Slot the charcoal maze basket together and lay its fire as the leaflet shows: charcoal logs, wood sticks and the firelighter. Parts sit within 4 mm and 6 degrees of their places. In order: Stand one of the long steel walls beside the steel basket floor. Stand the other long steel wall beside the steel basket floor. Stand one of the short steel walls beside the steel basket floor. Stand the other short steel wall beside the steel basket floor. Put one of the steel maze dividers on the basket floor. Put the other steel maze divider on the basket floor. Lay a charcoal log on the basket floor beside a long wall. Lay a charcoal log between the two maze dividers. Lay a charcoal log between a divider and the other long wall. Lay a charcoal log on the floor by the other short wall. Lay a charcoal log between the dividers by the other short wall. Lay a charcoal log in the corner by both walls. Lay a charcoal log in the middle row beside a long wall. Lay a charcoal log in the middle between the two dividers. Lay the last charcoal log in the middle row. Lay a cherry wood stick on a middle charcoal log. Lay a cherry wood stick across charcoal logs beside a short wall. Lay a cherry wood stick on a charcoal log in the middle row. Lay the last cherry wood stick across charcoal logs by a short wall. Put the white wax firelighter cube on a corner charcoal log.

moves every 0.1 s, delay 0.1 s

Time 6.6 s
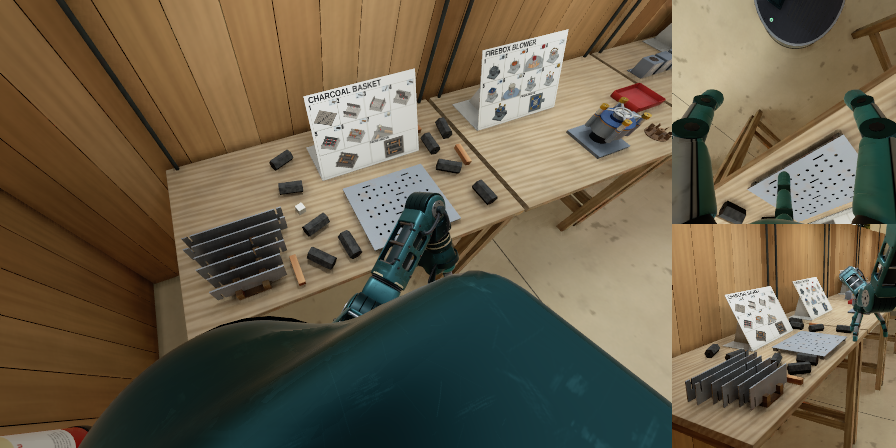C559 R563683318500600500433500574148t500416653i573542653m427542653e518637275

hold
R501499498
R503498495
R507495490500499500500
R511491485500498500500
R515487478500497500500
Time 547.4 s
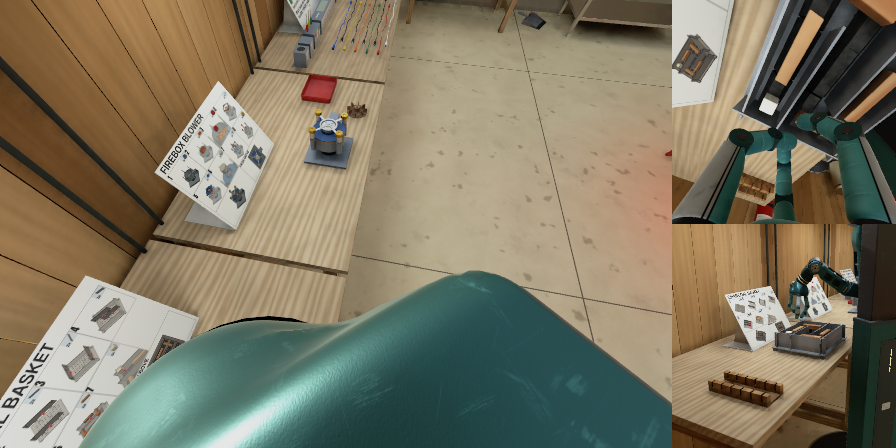C559 R432673219494599488597503477030t500485649i524514652m476514653e506647243

R494491480t500472503i515508500m485508500
R492489473t500477501i516509500m484509500
R490487467501499501500t500480500i516509500m484509500
R490487463502499501500t500480500i516509500m484509500
R492488461503499501500t500481500i516509500m484509500
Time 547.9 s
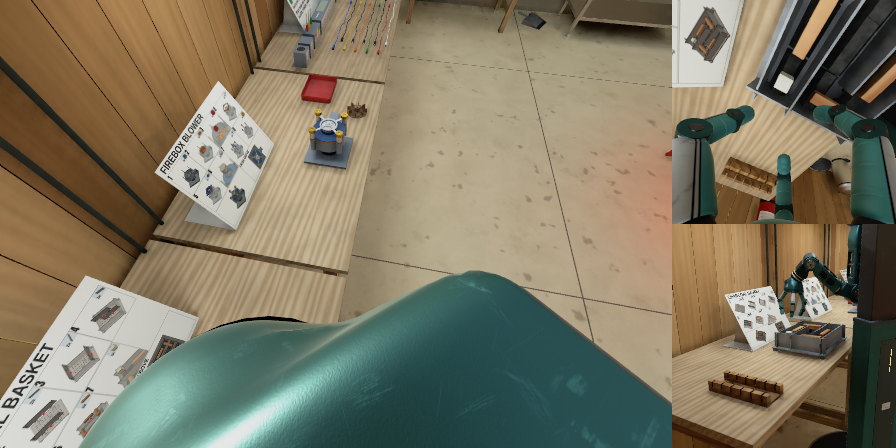C559 R427667204493599489597505477091t500446653i546527653m454527653e494648237

R492489460503498502500t500483500i516509500m484509499
R493490460504497502500t500482500i516509500m484509499
R493490460504497502500t500482499i516509499m484509499
R493489460504497502500t500490500i512507499m488507499
R493489461504498503500t500494500
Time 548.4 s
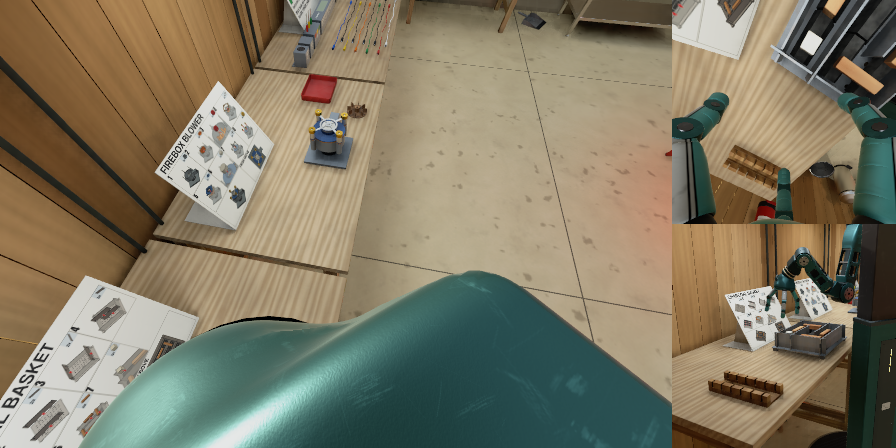C559 R423661184490599496598510482147t500418652i571541652m429541652e481645223

R494490462504498503500t500496500m498501500
R495492468503498502500t500498500
R496494474502498501500
R498496483
R499497490500499501500
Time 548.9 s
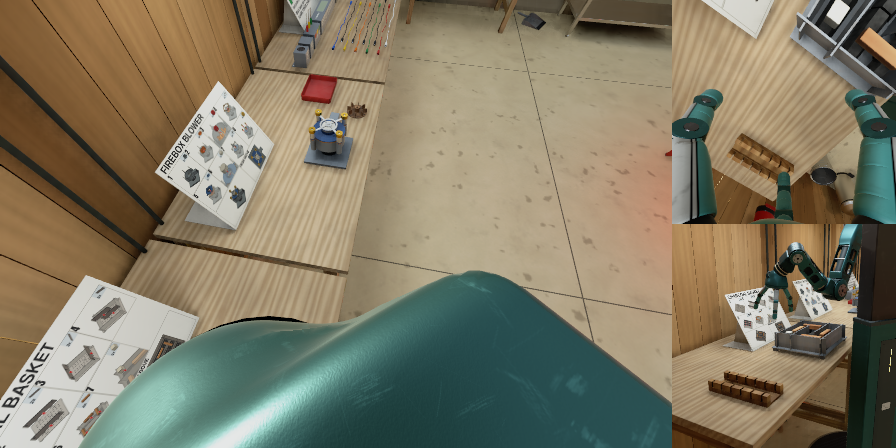C559 R421658168487599502598514486148t500415653i573542652m427542652e476640210

R499498496
hold
R500500500500500500500
hold
hold
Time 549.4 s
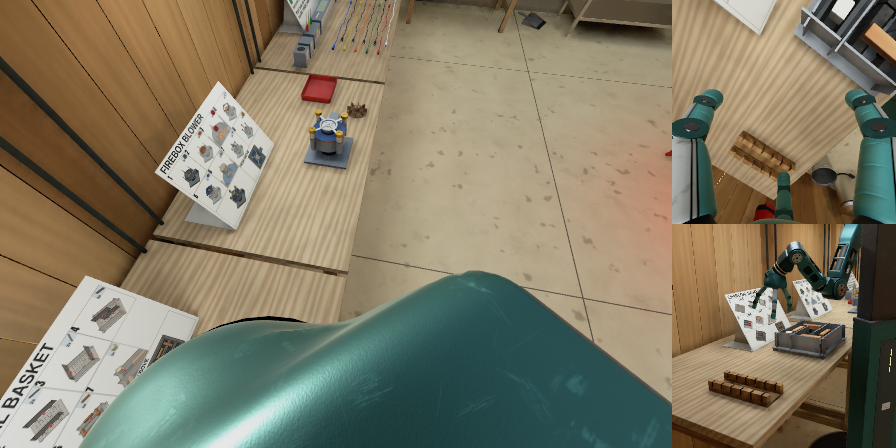C559 R420657167486599502598514486148t500416653i573542652m427542652e476640209

hold
hold
hold
hold
hold
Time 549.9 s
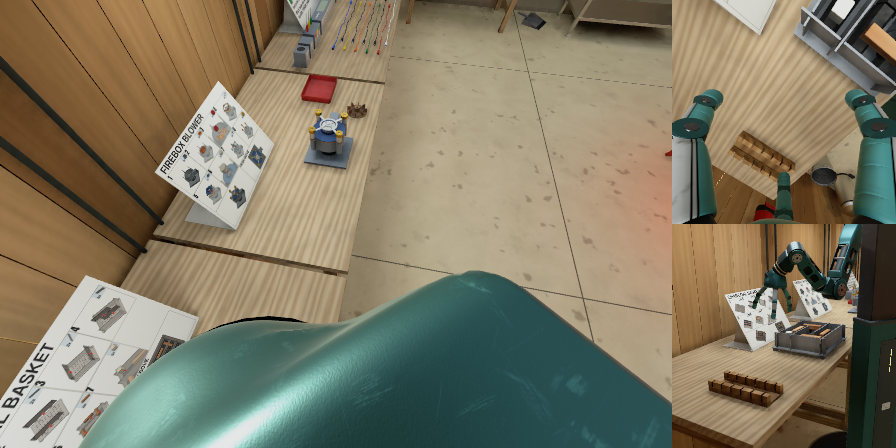C559 R420657167486599502598514486148t500416653i573542652m427542652e476640209

done
